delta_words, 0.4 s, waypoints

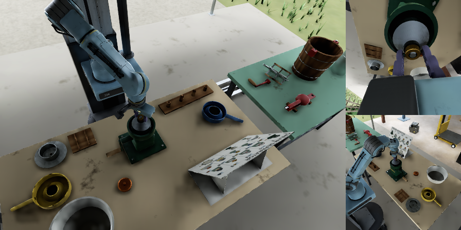R -89 736 536, -1 100 0, 88 1 -48, 36. Base. Camera 973, 7 80 59, 100 -9 0

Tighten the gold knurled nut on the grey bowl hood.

R near 10 ccw 33 close 21
